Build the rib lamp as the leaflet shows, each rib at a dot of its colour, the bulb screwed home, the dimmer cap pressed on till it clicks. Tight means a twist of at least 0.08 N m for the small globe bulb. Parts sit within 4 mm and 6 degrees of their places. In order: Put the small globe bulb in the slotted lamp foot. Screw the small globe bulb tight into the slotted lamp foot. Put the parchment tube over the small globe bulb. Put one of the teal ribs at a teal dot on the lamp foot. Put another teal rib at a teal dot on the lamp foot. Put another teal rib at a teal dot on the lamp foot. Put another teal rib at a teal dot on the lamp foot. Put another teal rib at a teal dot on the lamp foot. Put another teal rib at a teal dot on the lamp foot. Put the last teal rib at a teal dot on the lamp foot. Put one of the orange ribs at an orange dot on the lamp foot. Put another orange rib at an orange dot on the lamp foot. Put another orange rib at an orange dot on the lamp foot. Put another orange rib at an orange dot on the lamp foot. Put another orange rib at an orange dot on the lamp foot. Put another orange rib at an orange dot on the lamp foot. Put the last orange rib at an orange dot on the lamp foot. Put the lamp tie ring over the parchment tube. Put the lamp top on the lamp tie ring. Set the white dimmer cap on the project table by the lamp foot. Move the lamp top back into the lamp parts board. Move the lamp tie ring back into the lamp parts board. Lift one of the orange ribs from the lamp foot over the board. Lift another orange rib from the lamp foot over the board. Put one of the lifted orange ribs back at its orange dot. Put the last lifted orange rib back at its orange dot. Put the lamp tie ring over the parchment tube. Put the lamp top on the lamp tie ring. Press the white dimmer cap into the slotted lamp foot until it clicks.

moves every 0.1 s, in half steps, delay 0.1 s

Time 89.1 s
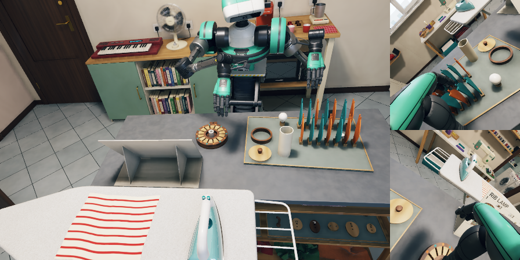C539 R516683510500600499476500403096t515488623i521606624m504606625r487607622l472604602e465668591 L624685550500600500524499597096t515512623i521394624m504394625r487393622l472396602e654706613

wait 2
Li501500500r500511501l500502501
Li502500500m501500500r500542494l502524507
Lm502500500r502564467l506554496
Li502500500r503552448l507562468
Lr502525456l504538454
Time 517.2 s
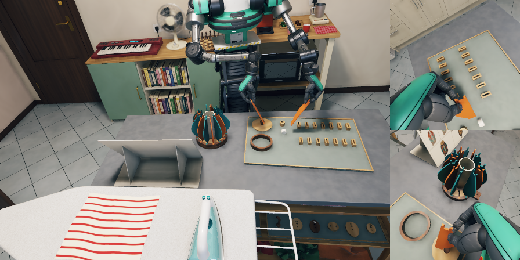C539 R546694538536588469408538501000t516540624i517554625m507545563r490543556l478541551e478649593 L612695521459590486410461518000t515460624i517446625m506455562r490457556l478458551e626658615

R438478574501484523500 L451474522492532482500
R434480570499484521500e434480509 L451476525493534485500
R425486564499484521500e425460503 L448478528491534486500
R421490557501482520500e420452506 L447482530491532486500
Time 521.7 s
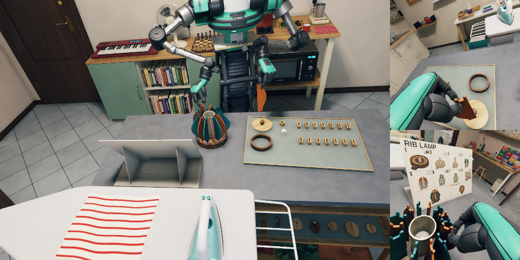C539 R485698540511594468411495454000t516541624i516555625m507545563r490543556l478541551e433630612 L565686549479597486459504591000t516460624i517446625m506455562r490457556l478458551e631665627

R500504500500498500500
R500506500
R500508500
R500508500500498500500
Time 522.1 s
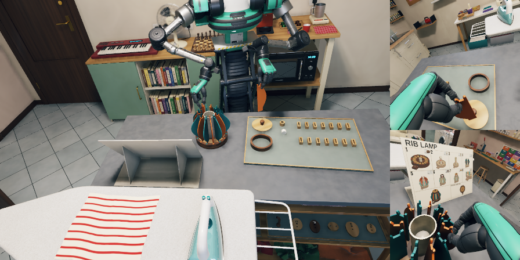C539 R485699540511594468412495454000t516541624i516555625m507545563r490543556l478541551e433630612 L565686549479597486459504591000t516460624i517446625m506455562r490457556l478458551e631665627

R500508500
R500508500
R500504500
hold
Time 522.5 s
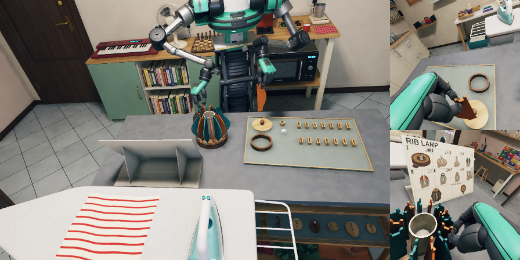C539 R485701540511594468412495453000t516541624i516555625m507545563r490543556l478541551e433631612 L565686549479597486459504591000t516460624i517446625m506455562r490457556l478458551e631665627

hold
R500504500
R500510500
R500512500
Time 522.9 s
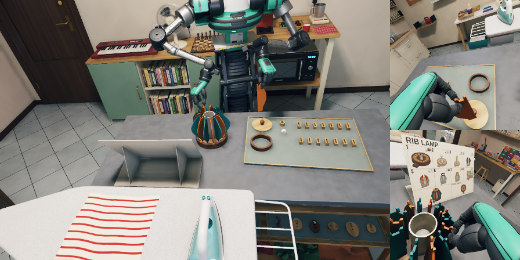C539 R484702540511594468412495453000t516541624i516555625m507545563r490543556l478541551e434631612 L565686549479597486459504591000t516460624i517446625m506455562r490457556l478458551e631665627

R500510500t501506498i502492497
R501506501t500502499i500497499
Rt500499500i500501500
Rt500499500i499502500
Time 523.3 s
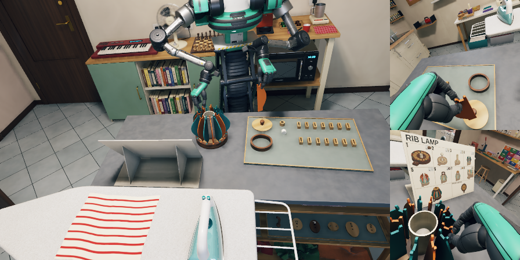C539 R484703540511594468412495453000t516540624i517555625m507545563r490543556l478541551e434632612 L565686549479597486459504591000t516460624i517446625m506455562r490457556l478458551e631665627

Rt500498500i500502500
Rt500499500
Ri500501500
R500500500t500499500m500500502r500499502l500500502
Rt500498500m500498504r500498504
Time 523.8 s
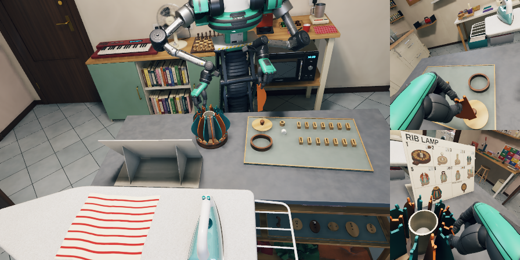C539 R485704540511594468412495453000t516538624i516557625m507545563r490543556l478541551e434632612 L565686549479597486459504591000t516460624i517446625m506455562r490457556l478458551e631665627

Rm500497505r500496505l501498505
Rm500500505r500498506l500499503
R499498501m500500504r500500504l501497504
R495490511t500499500r500501503l501499503
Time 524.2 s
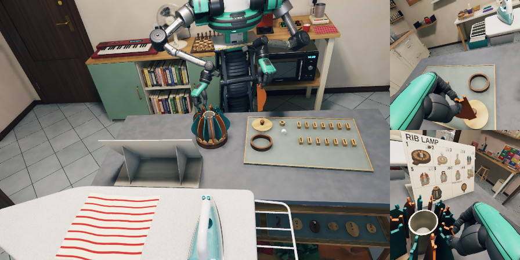C539 R485704540511594468412495453000t516536624i516558625m507543569r490540562l478540556e434632612 L565686549479597486459504591000t516460624i517446625m506455562r490457556l478458551e631665627

R488480522m500500502r500500502
R484464529m500500502r500500502
R482448533m500500502r500500502l500500501
R480432536m499500502l500500501
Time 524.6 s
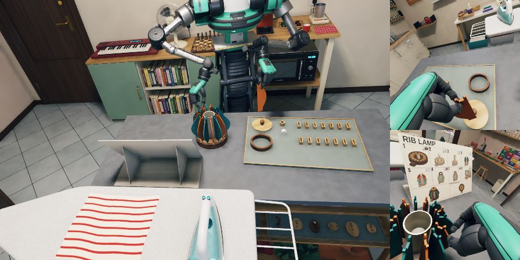C539 R482698545511594468412495453000t516535624i516558625m507543572r490540565l479539558e429628616 L565686549479597486459504591000t516460624i517446625m506455562r490457556l478458551e631665627

R477422536m499500502
R480422533
R485432527
R490460516
